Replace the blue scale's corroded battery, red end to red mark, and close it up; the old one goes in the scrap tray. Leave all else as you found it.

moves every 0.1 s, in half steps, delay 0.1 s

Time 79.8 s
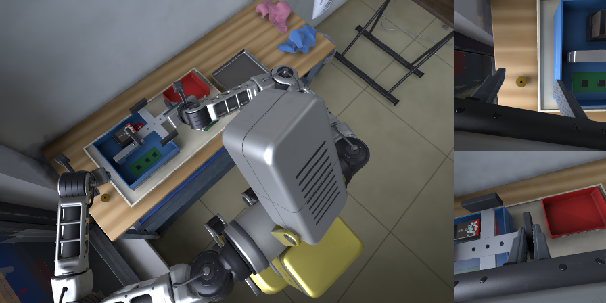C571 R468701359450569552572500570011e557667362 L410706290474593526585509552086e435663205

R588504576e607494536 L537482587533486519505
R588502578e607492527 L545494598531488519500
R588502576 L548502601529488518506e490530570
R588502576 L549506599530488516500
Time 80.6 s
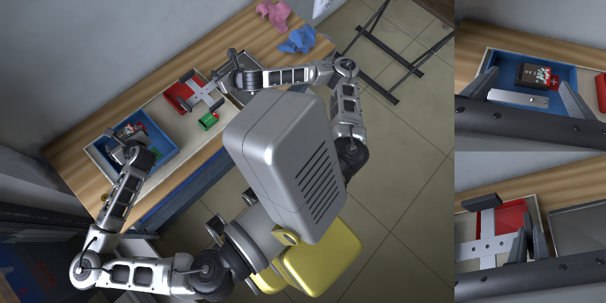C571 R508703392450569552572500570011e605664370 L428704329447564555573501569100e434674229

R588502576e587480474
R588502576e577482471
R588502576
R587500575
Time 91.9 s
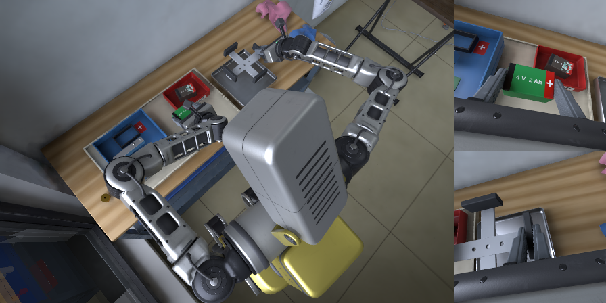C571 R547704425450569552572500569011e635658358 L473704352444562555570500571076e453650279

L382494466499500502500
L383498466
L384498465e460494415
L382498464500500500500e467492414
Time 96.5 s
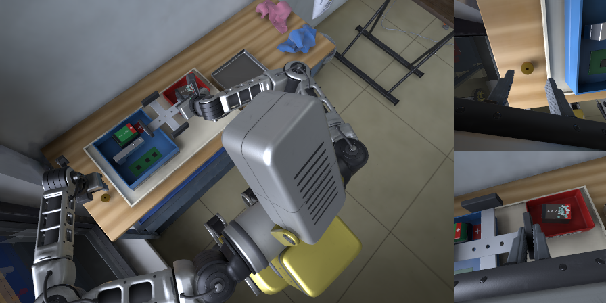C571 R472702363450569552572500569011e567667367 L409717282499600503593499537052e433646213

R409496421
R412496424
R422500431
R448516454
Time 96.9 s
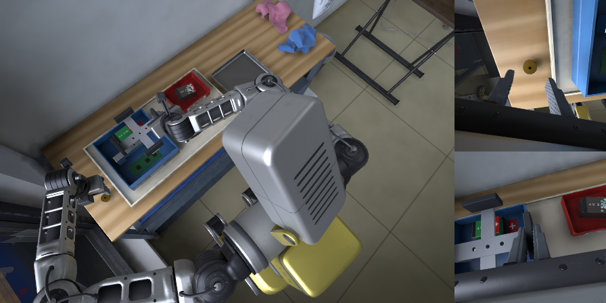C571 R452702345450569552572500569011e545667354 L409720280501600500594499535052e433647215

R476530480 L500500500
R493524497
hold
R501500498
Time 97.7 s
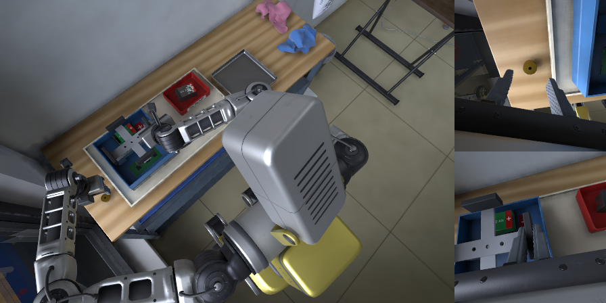C571 R447706341450569552572500570011e538669347 L409721280501600501593499536055e433647215

R502504501 L498554499
R504510502 L500550500
R504512502 L500542500
R502510501 L500532500
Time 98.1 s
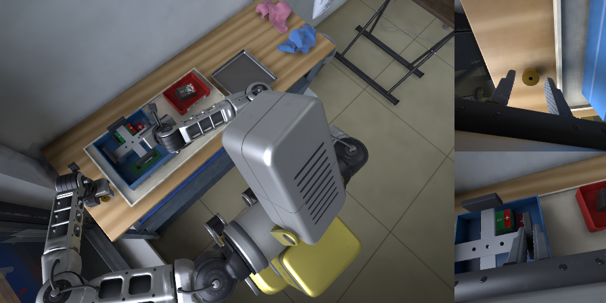C571 R447708341450569552572500570011e538669347 L409733280500600500593500536048e432651217

R500506500 L500516500
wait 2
L500500500500500500460
L500500500500500500460
L502500501500500500460
R500498500502500501500
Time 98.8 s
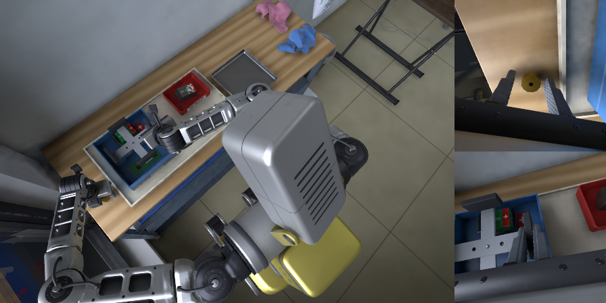C571 R447709341450569552572500570011e538670347 L409736280500600500593500536048e432652218

hold
L500498500500500500469
hold
hold
L500500500
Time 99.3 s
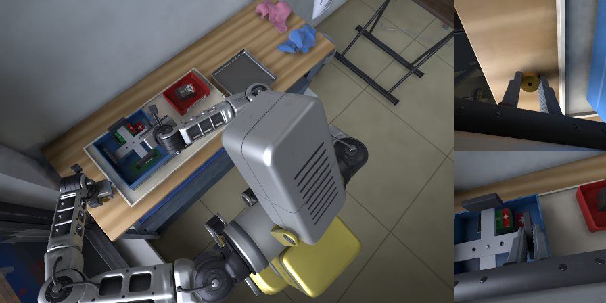C571 R447709341450569552572500570011e538670347 L409736280500600500593500536027e432652218

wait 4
R501504498 L500476500
R501510498 L500454500
R500514500 L500446500
R500512500 L500452500
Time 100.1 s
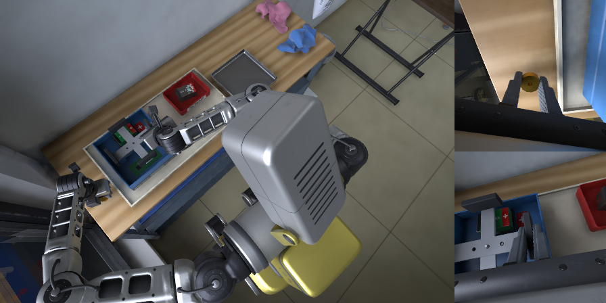C571 R447710341450569553572500569011e538671347 L409731280500600500593500536027e432651217

L501470498
hold
R500502500
hold
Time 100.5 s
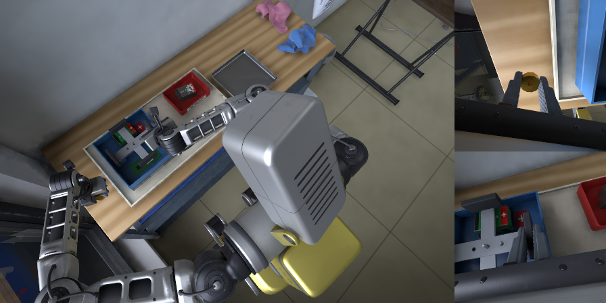C571 R447712341449568552572500569011e538672347 L409724280500600500593500536027e433649215

R500502500501500498529
hold
R500500500500500500500
hold
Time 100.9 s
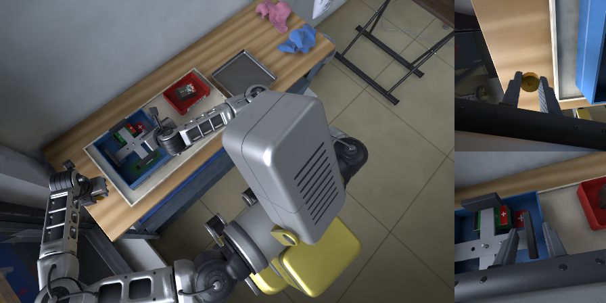C571 R447712341450569553572499570040e538672347 L409724280500600500593500536027e432649215

R500494500 L499494502500496500500
R500470500 L499472502500476500500e502482501
R506446505 L502444501500452500500e503474497
R536450527498500499500 L505422504500428500500
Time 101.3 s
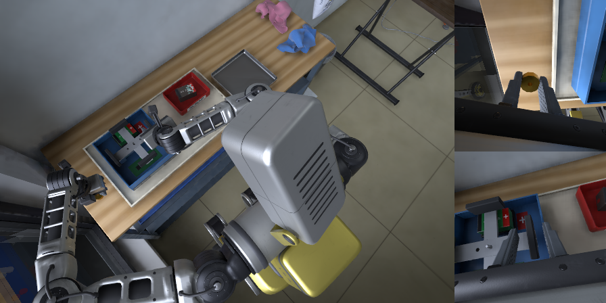C571 R447707341449569552572500570040e538670347 L409720280500600500588500548027e433647215

R566470552 L506416511500412500500
R587488569499500497500 L518430533498406499500
R596498575497500497500 L529452551498404499500
R598502578e607492560 L540476571500404500500
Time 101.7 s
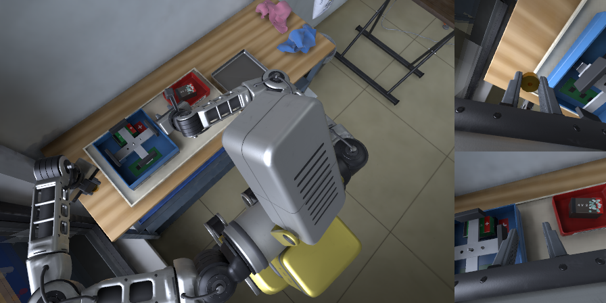C571 R463701353450570552572500570040e550667358 L412704285500600500539500592027e433642216

R598502578497502497500 L549494586500404500500
R599504576497502497500 L552502592500404500500e506476584
R599504576497500497500 L552502594500404500500e512478589
R599502576497500497500 L550502593500404500500e518482590
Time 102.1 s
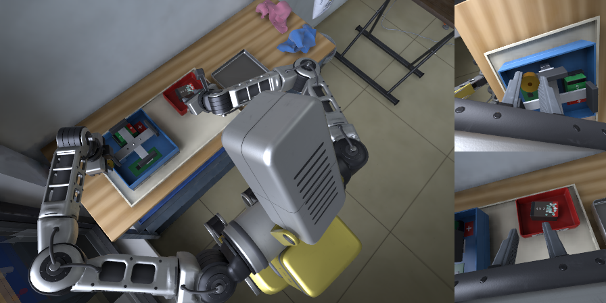C571 R485702370452572550572500569040e575666369 L423702304500600499467501594027e434637232

R599502576497500497500 L549504591502406501500
R599502576 L543506575502420501500
R599502576497500497500 L533514557503438499500
R597500575 L516528532501466498500
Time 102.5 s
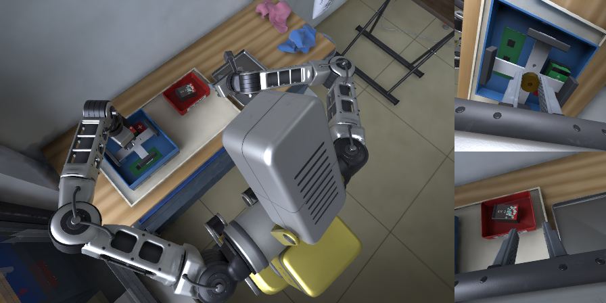C571 R507702387453573549572500570040e601664371 L433704322500600500417500555027e439634251

R597500575 L504536511500490500500
R597502575497500497500 L500524500
R597502575
R597506575 L500500500
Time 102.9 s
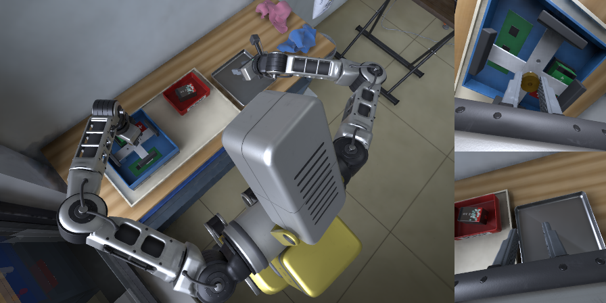C571 R529702403454575547572499570040e623662365 L434709325500600500412500547027e440637255

R597514575498500499505
R591534570 L500500500500498500500
R581554563499500497506
R563558549
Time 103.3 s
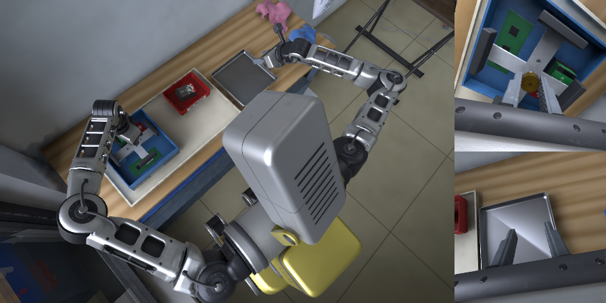C571 R550708419455576546572500570048e636660357 L434709325500600500411500546027e440637255

R545550536
R525528518
R508508506
hold
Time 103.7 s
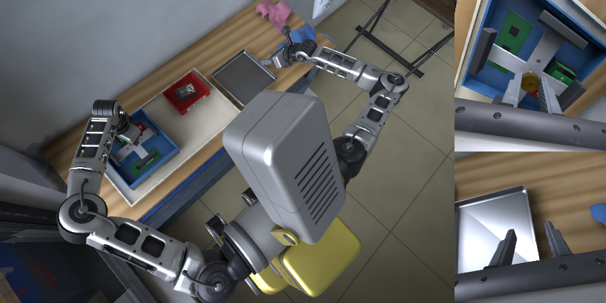C571 R558716426455577546571500570048e638661356 L434709325500600500411500547027e440637255

hold
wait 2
R499500497
hold
R498500499
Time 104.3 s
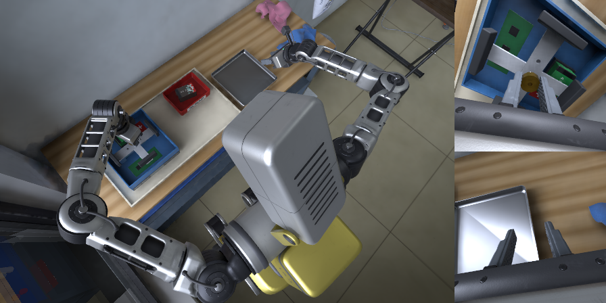C571 R558716426455577546572499570048e638661356 L434709325500600500411500547027e440637255

hold
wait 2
L499502497
L497506497
L499510497
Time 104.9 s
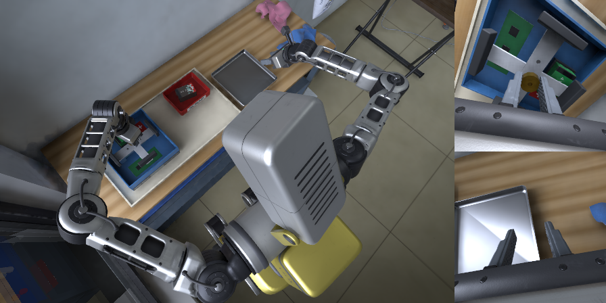C571 R558716426456577546572499570048e638661356 L434710325500600500411500547027e440637255

L500512500
L500512500
L500510500
L500506500
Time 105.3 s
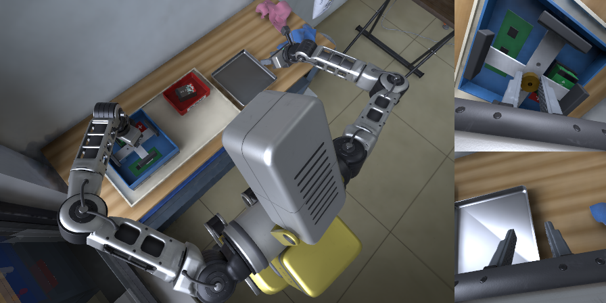C571 R558716426456577546572499570048e638661356 L434712325501600500412500547027e439638255

hold
hold
L499502497500548500500
L499502497500596500500
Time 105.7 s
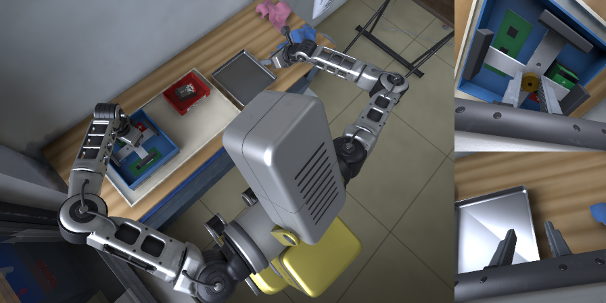C571 R558716426455577546572499570048e638661356 L434713325500600500414500551027e439638255

L501502498498610499500
L501502498499610502500
L501502498500612500500
L502502496500612500500e498504499
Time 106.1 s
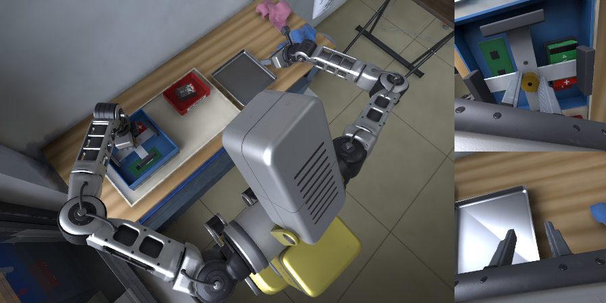C571 R558716426456577546572499570048e638661356 L434713325500600500480500598027e438641255

L502502496499612502500
L500502496499612502500
L500502496500612500500
L501502494500612500500
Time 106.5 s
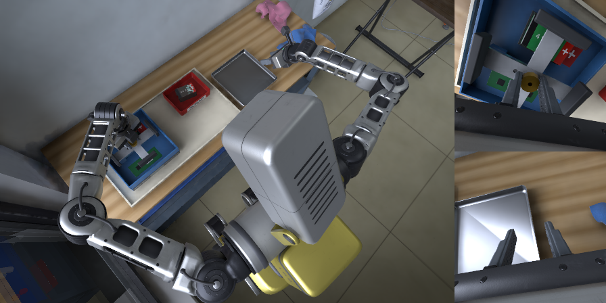C571 R558716426456577546572499570048e638661356 L434713325500600500561500580027e438642255

L501502494499612502500
L499502493499612502500
L499502493497612501500
L499502493497612501500e499502497
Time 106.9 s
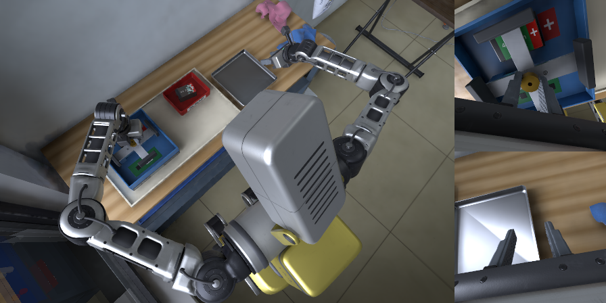C571 R558716426455577546572499570048e638661356 L434713325500600501600500507027e437645254

L497502492499612502500
L497502492499612502500
L496502494499612502500
L496502494499610502500
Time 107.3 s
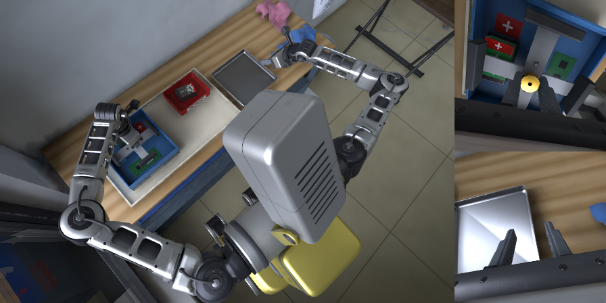C571 R558716426456577546572499570048e638661356 L434713325501600501570500429027e437646254

L496502494499610502500
L495502496499612502500e500500500
L495502496501612503500
L495502496501612503500
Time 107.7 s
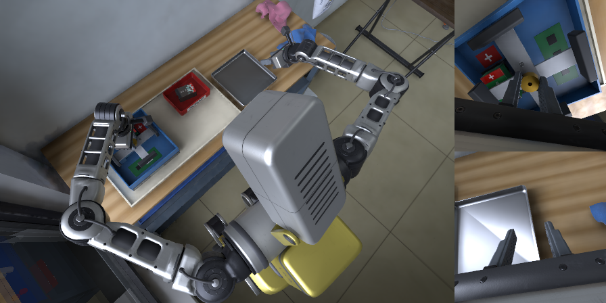C571 R558716426455577546572499570048e638661356 L434713325501600500493500400027e437648254

L495502496501612503500
L495502497501610503500
L495502497502610501500
L496502498500604500500
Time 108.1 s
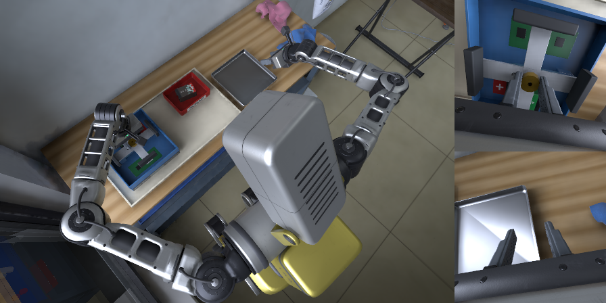C571 R558716425455577546572499570048e638661356 L434713325501600500421501439027e436649253

L496502498500564500500
L496502498502522501500
hold
R500500500 L496502498500500500500
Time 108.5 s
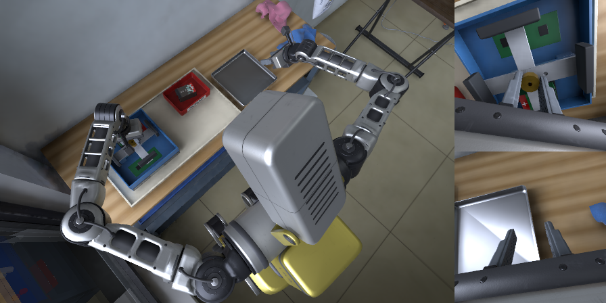C571 R558716426455577546572499570048e638661356 L434713325501600500403501475027e436650253

hold
hold
L498502499500498500515
L498502499500498500512
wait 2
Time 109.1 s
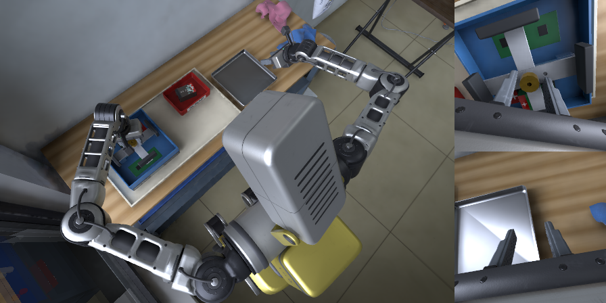C571 R558716426455577546572499570048e638661356 L434713324501600500403501475041e436650253

L500500500500492500500
L500500500500452500500e501490498
L500500500500406500500
L500498500500386500500
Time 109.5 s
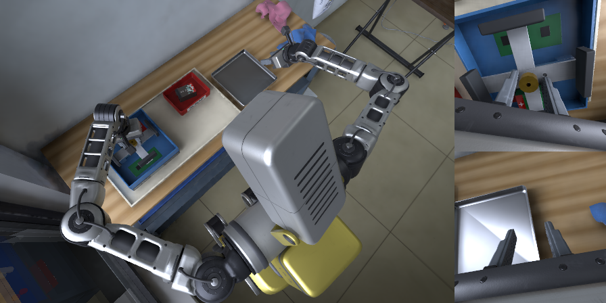C571 R558716426455577546572499570048e638661356 L434713324501600500409501459039e436649253

L499500502500384500500
L499500502500384500500
L500500500500384500500e502490501
Re502494501 L500498500500384500500
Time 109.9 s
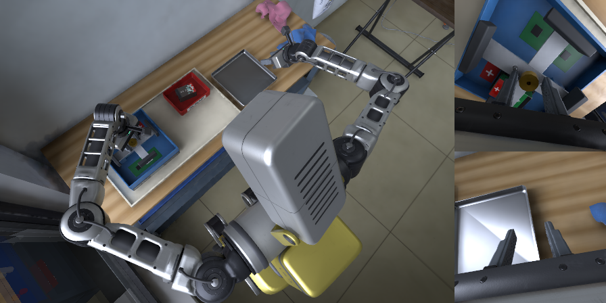C571 R558716426456577546572499570048e638661356 L434713325500600500473500404039e436649253

L500498500500384500500
L500500500500382500500
L500502500500382500500
L500500500500384500500
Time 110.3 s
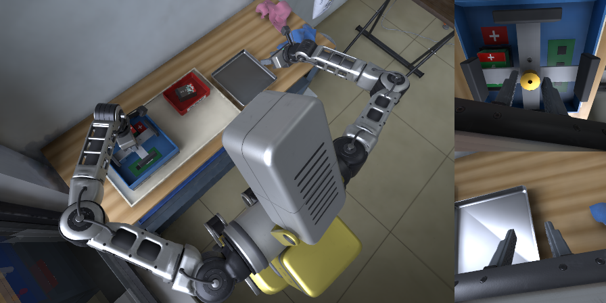C571 R558716425456577546572499570048e638660356 L434713325500600500558500419039e437647253

L500500500500384500500
L501500498500384500500e503486503
L500500500500384500500
L502498501500384500500
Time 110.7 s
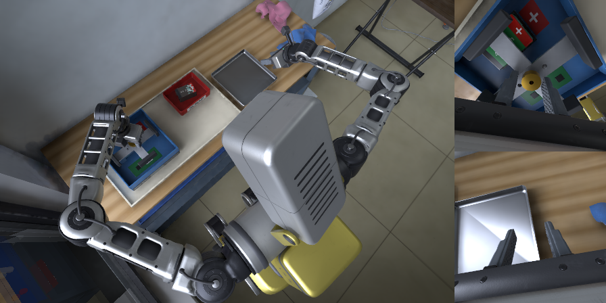C571 R558716426456577546572499570048e638660356 L434713324500600500600500494039e437645254

L500500500500384500500
L500500500500384500500
L500500500500382500500
L500498500500382500500
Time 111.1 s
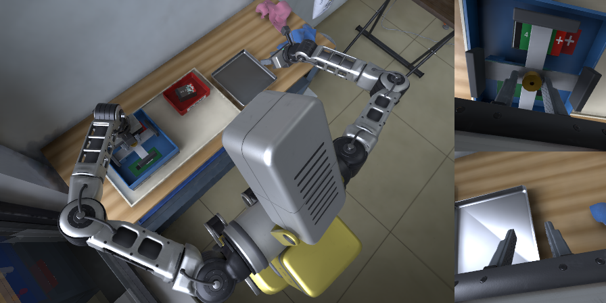C571 R558716426456577546572499570048e638660356 L434713325500600500567500574039e437644254

L500500500500384500500e505484504
L500500500500384500500
L500498500500384500500
L500500500500384500500
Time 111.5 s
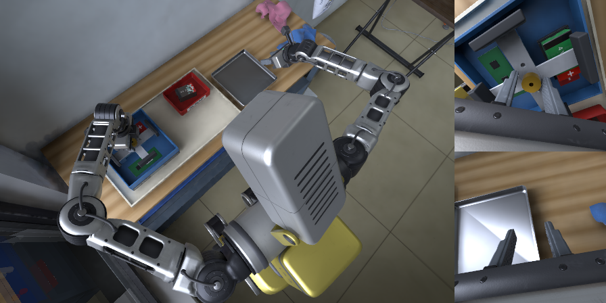C571 R558716426455577546572499570048e638660356 L434713325500600500484500599039e438641255

L500500500500388500500
L500500500500418500500
L500500500500452500461
L500500500500478500500
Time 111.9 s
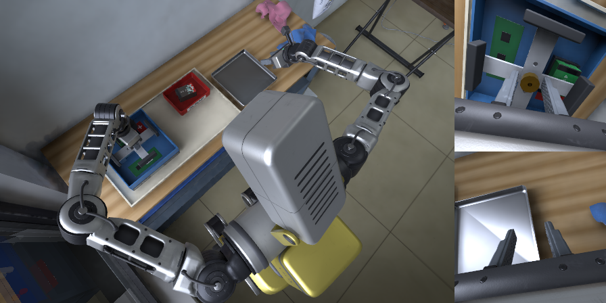C571 R558716426456577546572499570048e638660356 L434713325500600500419500559039e439639255

hold
L500500500
L500500500500508500500
L500500500500546500500
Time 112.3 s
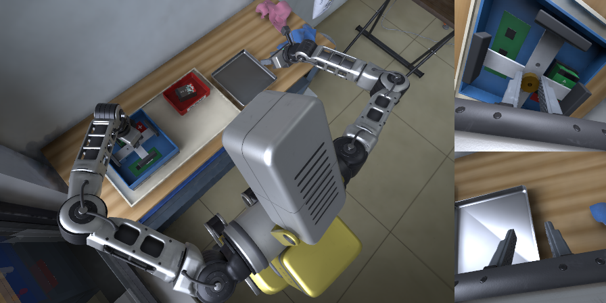C571 R558716426455577546572499570048e638660356 L434713325500600500414500551027e439639255

L500500500500588500500
L500500500498606499500
L503500499498610499500e499506502
L503500499500612500500
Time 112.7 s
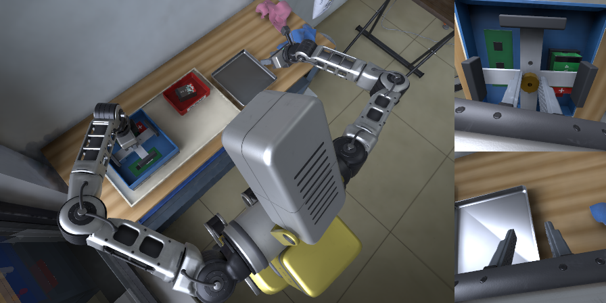C571 R558716426456577546572499570048e638660356 L433713325500600500454500589027e438641255

L503500497500612500500
L502500496498610499500
L503500495498610499500
L503500495500610500500
